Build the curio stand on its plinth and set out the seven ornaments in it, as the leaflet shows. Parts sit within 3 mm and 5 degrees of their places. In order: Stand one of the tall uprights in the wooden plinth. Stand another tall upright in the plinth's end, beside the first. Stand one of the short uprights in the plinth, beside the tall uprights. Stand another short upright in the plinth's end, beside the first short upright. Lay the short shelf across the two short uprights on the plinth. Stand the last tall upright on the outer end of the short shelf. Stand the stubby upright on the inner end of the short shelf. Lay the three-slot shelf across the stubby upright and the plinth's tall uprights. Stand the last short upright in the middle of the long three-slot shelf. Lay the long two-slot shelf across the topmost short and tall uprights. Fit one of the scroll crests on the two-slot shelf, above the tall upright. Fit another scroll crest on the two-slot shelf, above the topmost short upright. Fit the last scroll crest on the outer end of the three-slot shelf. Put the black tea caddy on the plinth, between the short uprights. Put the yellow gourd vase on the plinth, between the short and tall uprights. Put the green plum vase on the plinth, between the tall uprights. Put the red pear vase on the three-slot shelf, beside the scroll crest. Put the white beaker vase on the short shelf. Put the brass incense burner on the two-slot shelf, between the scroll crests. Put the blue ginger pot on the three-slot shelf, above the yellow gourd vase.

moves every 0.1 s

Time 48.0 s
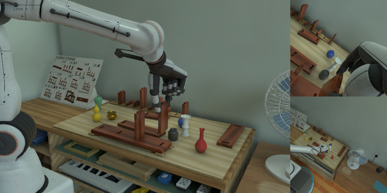C516 R518576469504600507552492585030t522532676i522602678m509564589r486561580l469560572e403492420

R499527496
R499519498
R499512500
R500505500
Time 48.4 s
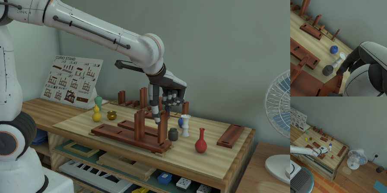C516 R518584469503600506552493585030t522532676i522602678m509564589r486561580l469560572e405492421

hold
hold
R499499500
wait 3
R500500501
hold
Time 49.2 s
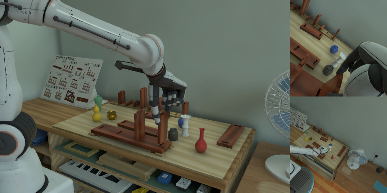C516 R518584469503600506552493585030t522532676i522602678m509564589r486561580l469560572e405492421

hold
hold
R499500501
R498502502500501500500
R498503503499501499500
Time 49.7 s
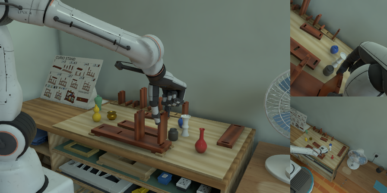C516 R518585470503600506553493585030t522532676i522602678m509564589r486561580l469560572e405492421

R498503503499501499500
R499502502
R500501500
R500501499
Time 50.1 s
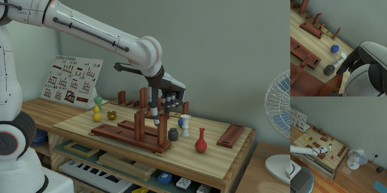C516 R517586470504600505554493584030t522532676i522602678m509564589r486561580l469560572e404492421

R499502500
R499503500
R500503500
R500504500
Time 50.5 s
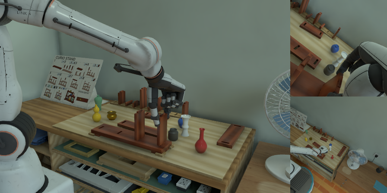C516 R517586470504600505554493584030t522532676i522602678m509564589r486561580l469560572e405492421

R500505500
R500506501
R500499501
hold
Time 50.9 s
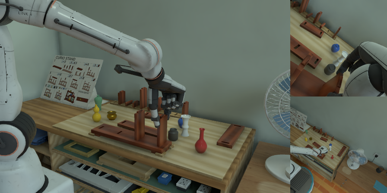C516 R517587470504600505554494584030t522532676i522602678m509564589r486561580l469560572e405492421

hold
hold
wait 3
R499501500
R499502500
